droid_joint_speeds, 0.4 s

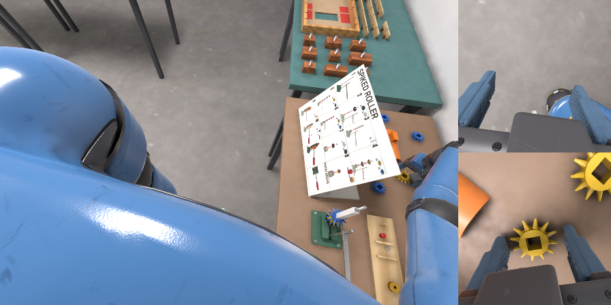R joints 19 50 33 0 -78 0, 676 -420 797, 8 -3 -100, -32 -95 0, 70. L joints 87 -10 128 24 -106 -58, 183 518 850, 40 15 -91, 34 -94 0, 94. Torso joints 636. Base. Camera 85 32 1542, 39 23 -89, 51 -86 0

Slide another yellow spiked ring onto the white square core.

[0.00, 0.00, 0.00, 0.00, 0.00, 0.00, 0.32, 0.00, 0.00, 0.00, 0.00, 0.00, 0.00, 0.00, 0.000, 0.000, 0.000, 0.000]
